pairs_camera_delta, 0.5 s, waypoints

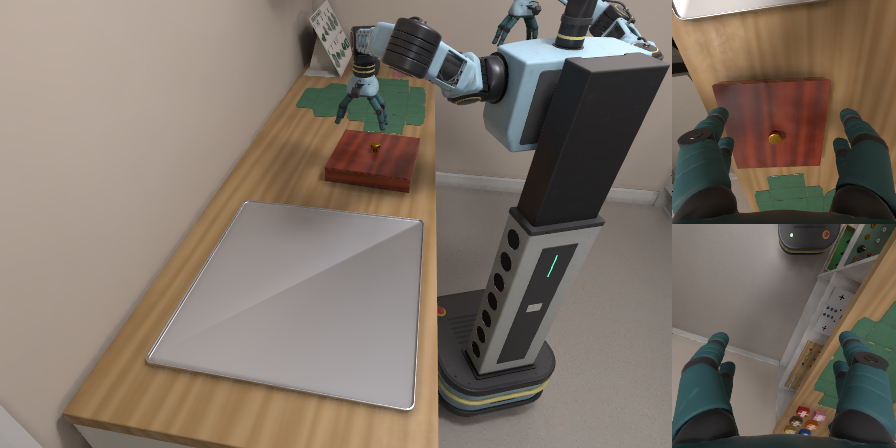R 630 -645 1479, 1 78 63, -98 13 -15, 112, tips 19 -66 131, 19 66 131, -19 66 131, -19 -66 131. L 74 -299 1213, 0 77 64, -95 -20 24, 112, tips 19 66 131, 19 -66 131, -19 -66 131, -19 66 131. Base. Camera 1589, 0 -78 -63

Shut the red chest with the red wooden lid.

R: position x=+0 y=+0 z=+0 rotation rx=+0.1 ry=+0.0 rz=+0.0 | L: position x=-7 y=+6 z=-7 rotation rx=-0.8 ry=+0.0 rz=+0.0 thumb thumb_x=+0 thumb_y=+0 thumb_z=+0 index index_x=+0 index_y=+0 index_z=+0 middle middle_x=+0 middle_y=+0 middle_z=+0 ring ring_x=+0 ring_y=+0 ring_z=+0 | base forward=+0 left=+0 turn_left=+0.0
